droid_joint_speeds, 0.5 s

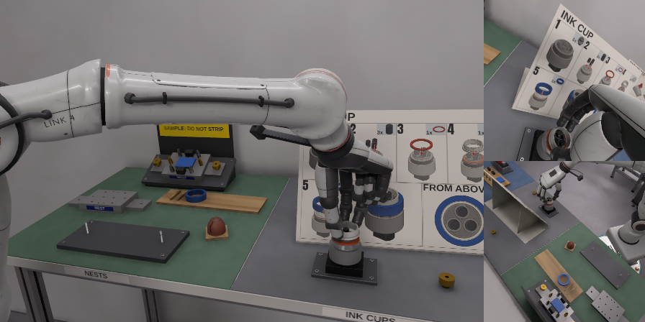R joints 34 9 89 9 60 -63, 621 -263 982, 2 -4 -100, 100 3 2, 38, tips 21 37 176, 34 95 177, 8 97 177, -14 61 79, -31 60 72. Torso joints 326. Camera -6 -560 1350, 72 62 -33, 64 -77 -6

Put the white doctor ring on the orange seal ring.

[0.00, 0.01, 0.01, 0.01, -0.02, 0.00, 0.83, 0.000, 0.000, 0.000, 0.000, 0.000, 0.000, 0.000, 0.000, 0.000, 0.000, 0.000, 0.000, 0.000, 0.000, 0.000, 0.000]
